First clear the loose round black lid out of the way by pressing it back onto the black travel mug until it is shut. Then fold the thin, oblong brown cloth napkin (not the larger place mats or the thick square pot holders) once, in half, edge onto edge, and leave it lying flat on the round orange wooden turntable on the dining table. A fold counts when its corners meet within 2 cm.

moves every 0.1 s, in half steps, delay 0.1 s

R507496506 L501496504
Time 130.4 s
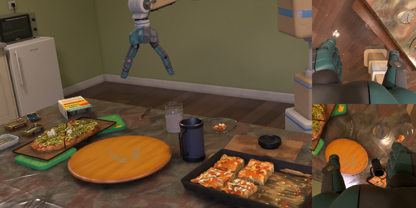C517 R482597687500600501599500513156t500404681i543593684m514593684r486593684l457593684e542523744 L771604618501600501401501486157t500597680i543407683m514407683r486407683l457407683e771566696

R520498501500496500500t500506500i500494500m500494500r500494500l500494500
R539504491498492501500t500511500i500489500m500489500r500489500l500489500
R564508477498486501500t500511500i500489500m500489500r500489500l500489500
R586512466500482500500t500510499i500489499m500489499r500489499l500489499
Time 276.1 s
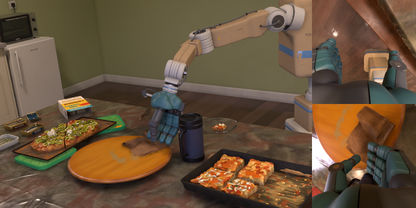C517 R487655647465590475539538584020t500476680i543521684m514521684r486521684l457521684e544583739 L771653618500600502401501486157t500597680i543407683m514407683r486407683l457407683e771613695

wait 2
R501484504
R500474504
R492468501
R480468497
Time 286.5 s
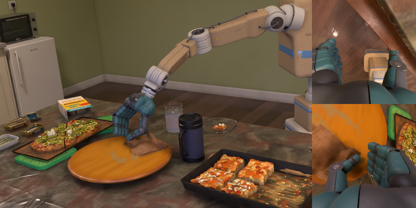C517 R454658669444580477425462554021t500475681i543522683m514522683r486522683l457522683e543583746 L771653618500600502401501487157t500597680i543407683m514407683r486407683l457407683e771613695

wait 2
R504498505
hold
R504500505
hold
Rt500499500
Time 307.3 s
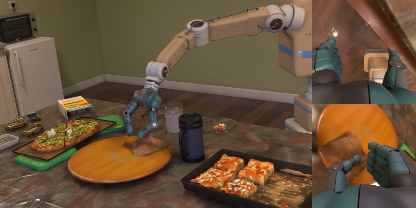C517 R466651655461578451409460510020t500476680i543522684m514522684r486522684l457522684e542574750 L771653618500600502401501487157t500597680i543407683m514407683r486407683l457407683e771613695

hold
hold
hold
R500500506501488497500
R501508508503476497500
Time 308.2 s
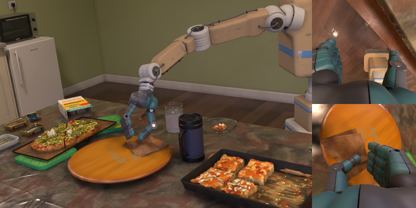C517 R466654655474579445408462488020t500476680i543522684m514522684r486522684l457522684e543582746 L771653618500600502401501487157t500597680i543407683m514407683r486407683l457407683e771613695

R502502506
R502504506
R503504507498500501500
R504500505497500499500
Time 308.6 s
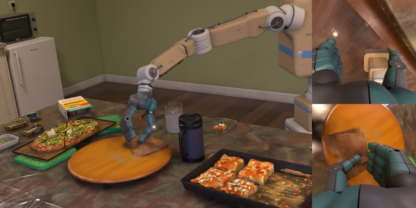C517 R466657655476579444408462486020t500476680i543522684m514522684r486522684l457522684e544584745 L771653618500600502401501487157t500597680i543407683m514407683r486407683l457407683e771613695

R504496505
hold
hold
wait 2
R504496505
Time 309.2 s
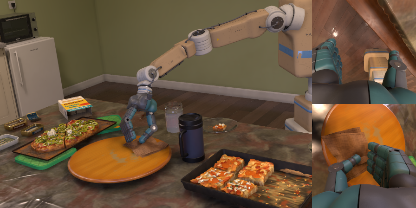C517 R466657655476579444408463486020t500476680i543522684m514522684r486522684l457522684e544584745 L771653618500600502401501487157t500597680i543407683m514407683r486407683l457407683e771613695

R504498505
R504498505
R503498503
hold
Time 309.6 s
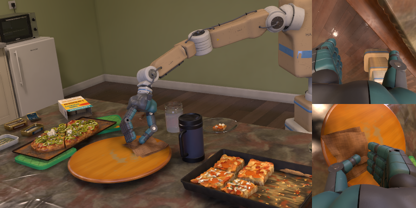C517 R465658655476579444408463486020t500476680i543522684m514522684r486522684l457522684e544585745 L771653618500600502401501487157t500597680i543407683m514407683r486407683l457407683e771613695

R505498502497504499500t500497501i500502500m500502500r500502500l500503500
R504498500497512497500
R504498500496518495500t500495501i500504500m500504500r500504500l500506500
R504498499493520494500t500496500
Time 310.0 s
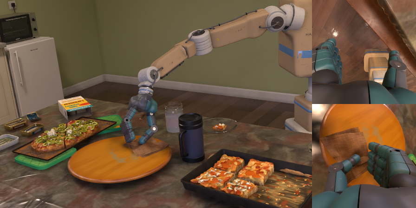C517 R465658655473579445407464494025t500474681i543524684m514524684r486524684l457524684e544584746 L771653618500600502401501487157t500597680i543407683m514407683r486407683l457407683e771613695

R504496499493520494500t500495500i500504500m500504500r500504500l500506500
R504498499495518493500t500495500l500506500
R504498500496516495500t500495500i500503500m500503500r500503500l500507499
R504496500494516496500t500496500i500503500m500503500r500503500l500507499
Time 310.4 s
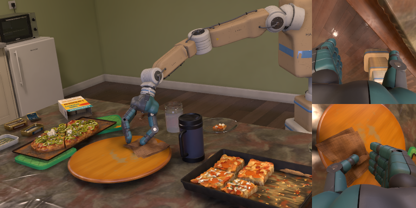C517 R465658654469578446406467507033t500470681i543529684m514529684r486529684l457529684e543584746 L771653618500600502401501487157t500597680i543407683m514407683r486407683l457407683e771613695

R504498500494516496500t500495500i500503500m500503500r500503500l500507499
R502498499496516495500t500494500i500503500m500503500r500503500l500508499
R504496499496514495500t500494500i500503500m500503500r500503500l500508499
R504496500496512495500t500493500i500503500m500503500r500503500l500508499
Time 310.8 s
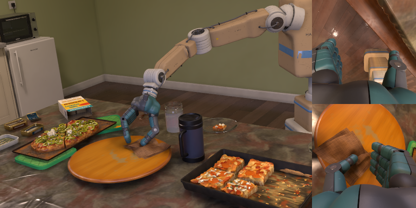C517 R465657653464577448407470520043t500465680i543534684m514534684r486534684l457534684e543584747 L771653618500600502401501487157t500597680i543407683m514407683r486407683l457407683e771613695

R504498500497512497500t500492500i500503500m500503500r500503500l500509499
R504498500497512497500t500492500i500502500m500502500r500502500l500509499
R506498498497512497500t500490500i500503500m500503500r500503500l500510499
R504498499497512497500i500502500m500502500r500502500l500506499
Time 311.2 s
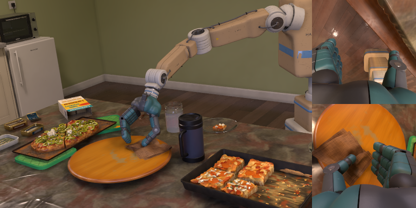C517 R465657652461577449408473529054t500459680i543539683m514539683r486539683l457539683e543584747 L771653618500600502401501487157t500597680i543407683m514407683r486407683l457407683e771613695

R504498500497508497500t500492499
Rt500494500l500501500
Rl500501500
Rt500502500l500499500
Rt500507500i500498500m500498500r500498500l500498500
Rt500512499i500496500m500496500r500496500l500496500
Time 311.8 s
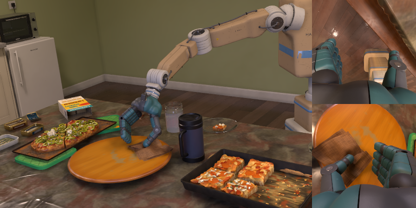C517 R466657651461577449409474532060t500454680i543540683m514540683r486540683l457540683e543584747 L771653618500600502401501486157t500597680i543407683m514407683r486407683l457407683e771613695

R504496505t500512498
R504494505t500499500i500501500m500501500r500501500l500501500
R500494506i500502500m500502500r500502500
hold
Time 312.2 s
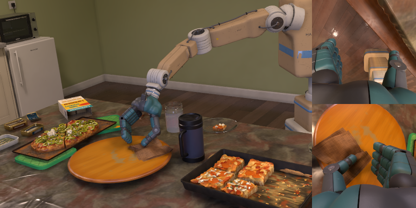C517 R466657651460577450409474532050t500462679i543538683m514538683r486538683l457538683e543584747 L771653618500600502401501487157t500597680i543407683m514407683r486407683l457407683e771613695

Rt500496501l500502500
Rl500502500
hold
Rl500501500
R502490506
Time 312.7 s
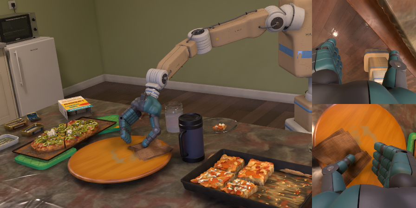C517 R465657651461577449409474532057t500457680i543540683m514540683r486540683l457540683e543583747 L771653618500600502401501487157t500597680i543407683m514407683r486407683l457407683e771613695

R498490507l500500501
R494490511l500500501
R488494513l500500501
R483494517l500499500
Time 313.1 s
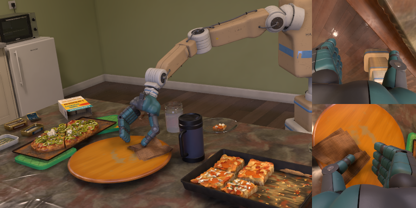C517 R464656653461577449409474532057t500457680i543540683m514540683r486540683l457540683e543583747 L771653618500600502401501487157t500597680i543407683m514407683r486407683l457407683e771613695

R485496517l500499500
R485494517l500499500
R487494516l500499500
R488494513l500499500
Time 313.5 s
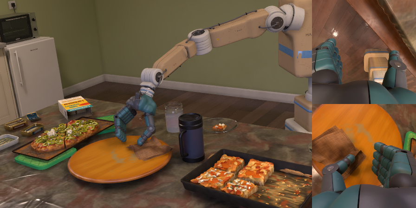C517 R459657655461577449409475532057t500457680i543540683m514540683r486540683l457540683e544584746 L771653618500600502401501487157t500597680i543407683m514407683r486407683l457407683e771613695

R494494511l500500501
Rl500500501
R502494506l500499500
Rl500499500
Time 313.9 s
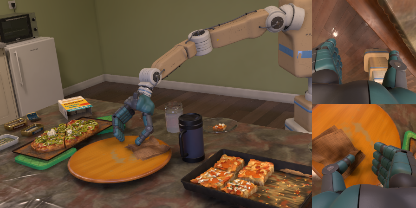C517 R458657656461577449409475532057t500457680i543540683m514540683r486540683l457540683e544585745 L771653618500600502401501487157t500597680i543407683m514407683r486407683l457407683e771613695

Rl500499500
Rl500499500
Ri500499500m500499500r500499500
R503476503
R503452503499502498500t500501500
R507448502495510493500
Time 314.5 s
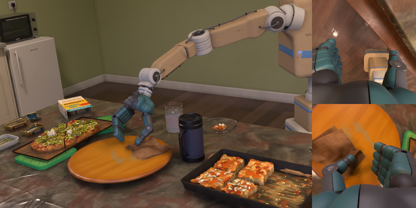C517 R458654656461577449409475532056t500457680i543539683m514539683r486539683l457539683e543581746 L771653618501600502401501487157t500597680i543407683m514407683r486407683l457407683e771613695

R512466497490518485500t500506499i500498500m500498500r500498500l500498500
R511482496486524482500t500503500i500497500m500497500r500497500l500497500
R510486492484526481500t500505500i500495500m500495500r500495500l500495500
R512488491484526481500t500504500i500495500m500495500r500495500l500495500
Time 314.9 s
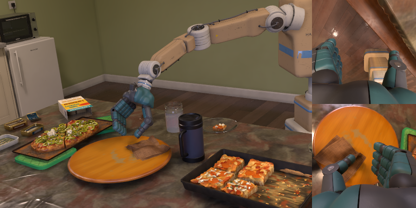C517 R459649655462577449413488547052t500460680i543537683m514537683r486537683l457537683e543578746 L771653618500600502401501486157t500597680i543407683m514407683r486407683l457407683e771613695

R514490492485526478500t500504500i500495500m500495500r500495500l500495500
R515490494485524478500t500504500i500495500m500495500r500495500l500495500
R513490495486524480500t500504500i500495500m500495500r500495500l500495500
R511490496486526480500t500504500i500495500m500495500r500495500l500495500
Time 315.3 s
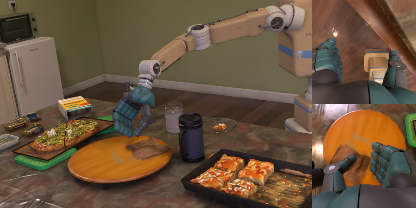C517 R461648652465577447423508563042t500464680i543532683m514532683r486532683l457532683e543578745 L771653618500600502401501487157t500597680i543407683m514407683r486407683l457407683e771613695

R512490493486526480500t500504500i500495500m500495500r500495500l500495500
R512490493484526481500t500504500i500495500m500495500r500495500l500495500
R512490493484526481500t500505500i500495500m500495500r500495500l500495500
R513490495486526480500i500495500m500495500r500495500l500495500
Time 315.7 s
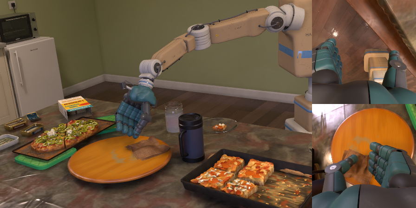C517 R463647650466577446440527575032t500468680i543526683m514526683r486526683l457526683e543578745 L771653618500600502401501487157t500597680i543407683m514407683r486407683l457407683e771613695

R513490495486524480500t500504500
R513492495486524480500t500504500
R513494495486526480500t500504500
R512494493484526481500t500504500
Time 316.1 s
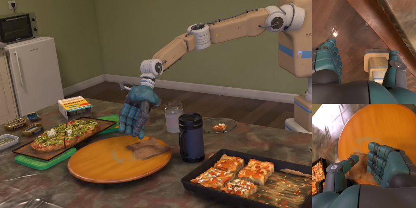C517 R465646648467576444458541581025t500471680i543522683m514522683r486522683l457522683e543578745 L771653618500600502401501487157t500597680i543407683m514407683r486407683l457407683e771613695

R512494493484526481500t500501500i500499500m500499500r500499500l500499500
R511496496486526480500t500499500i500500501m500500501r500500501l500500501
R511498496486524480500t500501500i500499500m500499500r500499500l500499500
R512496493486524480500t500505498i500498499m500498499r500498499l500498499
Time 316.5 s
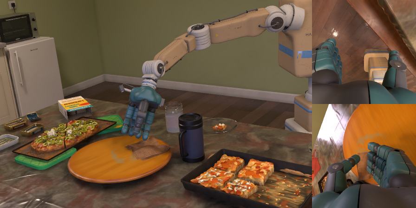C517 R467646645467575442485556581022t500474680i543521684m514521684r486521684l457521684e543578745 L771653618500600502401501487157t500597680i543407683m514407683r486407683l457407683e771613695

R512496493486526480500t500502501i500500499m500500499r500500499l500500499
R512494493484526481500t500502500i500499500m500499500r500499500l500499500
R513496495484526481500t500503499i500498500m500498500r500498500l500498500
R513496495486526480500t500499501i500501501m500501501r500501501l500501501
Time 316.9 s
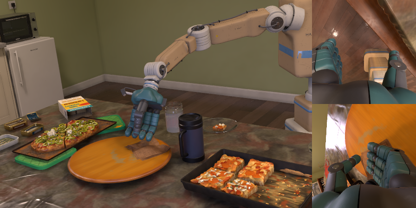C517 R469647642467573440510566575019t500476680i543521683m514521683r486521683l457521683e543579745 L771653618500600502401501487157t500597680i543407683m514407683r486407683l457407683e771613695

R512496493486526480500t500500501
R512496493485526478500t500499501
R513498495486524480500i500501500m500501500r500501500l500501500
R513498495484524481500
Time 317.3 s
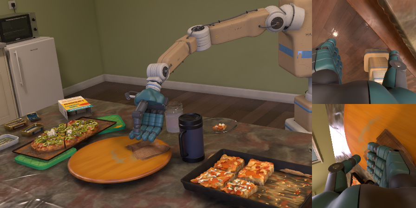C517 R471647640467572439535570563020t500476680i543521684m514521684r486521684l457521684e543580745 L771653618500600502401501487157t500597680i543407683m514407683r486407683l457407683e771613695

R511496496484524481500
R509496496487520484500
R507496497491514488500
R506502500495508493500
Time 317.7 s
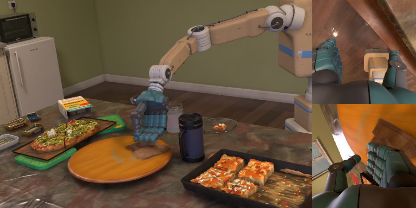C517 R473648638466570437554569548020t500476680i543521684m514521684r486521684l457521684e543581746 L771653618500600502401501487157t500597680i543407683m514407683r486407683l457407683e771613695

R505512502499504498500
R504520505
R503520503
R501514504
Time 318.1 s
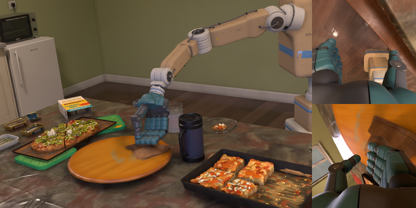C517 R473652638466570437556569546020t500476680i543521684m514521684r486521684l457521684e544585745 L771653618500600502401501487157t500597680i543407683m514407683r486407683l457407683e771613695

R502508506501500502500
R506504504504500505500
R507502502505500507500
R506500500506500509500
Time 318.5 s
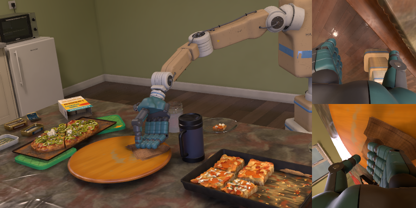C517 R473655638465570438555569547020t500476680i543521684m514521684r486521684l457521684e544587745 L771653618500600502401501487157t500597680i543407683m514407683r486407683l457407683e771613695

R505500502508500510500
R505500502508500510500
R505498502508500510500
R505498502506500510500
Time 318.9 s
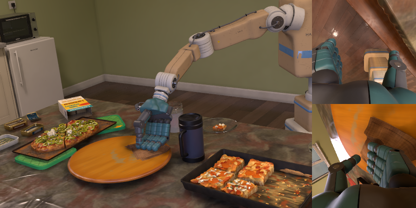C517 R474656637460571443550570551020t500476680i543521684m514521684r486521684l457521684e545588744 L771653618501600502401501486157t500597680i543407683m514407683r486407683l457407683e771613695

R504496500506500509500
hold
R503494503501500502500
hold
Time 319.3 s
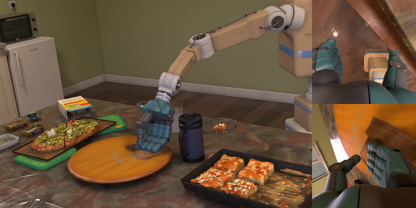C517 R474657637456571445546570554020t500476680i543521684m514521684r486521684l457521684e545589743 L771653618501600502401501487157t500597680i543407683m514407683r486407683l457407683e771613695

hold
hold
hold
R503496503501500504500
R503500503505500507500
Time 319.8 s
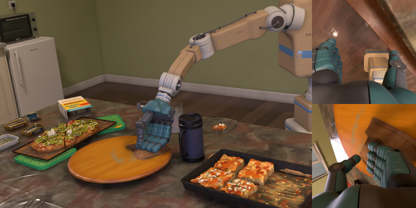C517 R474657637455571445545570555020t500476680i543521684m514521684r486521684l457521684e545589743 L771653618500600502401501487157t500597680i543407683m514407683r486407683l457407683e771613695

R505504502504500505500
R503502503
R503502503
R501502504
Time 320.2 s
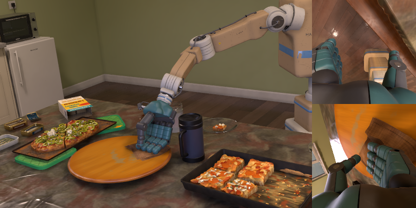C517 R474658637454571447544570556019t500476680i543520683m514520683r486520683l457520683e545591743 L771653618500600502401501487157t500597680i543407683m514407683r486407683l457407683e771613695

R501502504
hold
R504502505l500502501
R506502504r500502501
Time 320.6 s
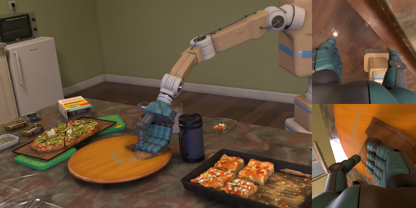C517 R475658637454571446544570556018t500476680i543520683m514520683r486520683l457520683e546591742 L771653618500600502401501487157t500597680i543407683m514407683r486407683l457407683e771613695

R509500505r500503501l500503501
R510502505
R510502505r500504501l500504501
R510502505
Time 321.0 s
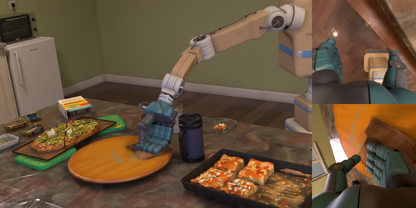C517 R476658636454571446544571555018t500476680i543519683m514519683r486519683l457519683e545591743 L771653618500600502401501487157t500597680i543407683m514407683r486407683l457407683e771613695

R510502505l500505501
R510502505r500505502
Rl500505502
Rl500506502
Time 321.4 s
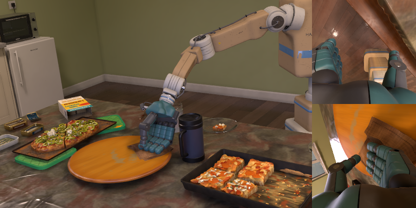C517 R477658636454571446544571555018t500476680i543520683m514520683r486520683l457520683e545590744 L771653618500600502401501486157t500597680i543407683m514407683r486407683l457407683e771613695

R504502505r500506502
hold
Rr500506502l500507502
Rr500507502
R500502504
R498500505l500508502
R493500505r500507502
R487502505r500507502
